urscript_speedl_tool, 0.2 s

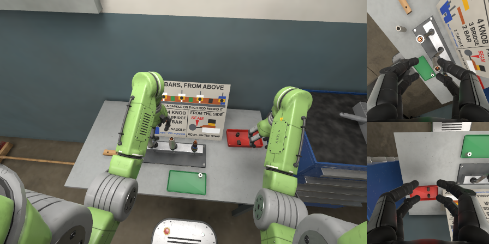R 319 623 333, 0 100 0, -100 0 8, 35, tips 18 -26 146, 18 26 146, -18 26 146, -18 -25 146. L -105 599 374, 0 100 0, 61 0 79, 37, tips 18 26 146, 18 -26 146, -18 -26 147, -18 26 147. Base. Head 5 55. Camera 1665, 0 82 57, 100 0 0

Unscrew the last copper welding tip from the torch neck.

speedl(in_tool([0.000, 0.000, 0.000, 0.00, 0.00, 0.00]), a=5) # right
rq_move(183) # right
set_thumb([0.000, 0.000, 0.000]) # right
set_index([0.000, 0.000, 0.000]) # right
set_middle([0.000, 0.000, 0.000]) # right
set_ring([0.000, 0.000, 0.000]) # right
speedl(in_tool([-0.092, 0.051, -0.009, -0.01, 0.00, 0.69]), a=5) # left
rq_move(181) # left
set_thumb([0.000, 0.000, 0.000]) # left
set_index([0.000, -0.001, 0.005]) # left
set_middle([0.000, 0.008, 0.000]) # left
set_ring([0.000, 0.000, 0.000]) # left
set_base([0.000, 0.000, 0.00])
set_head([0.00, 0.00])
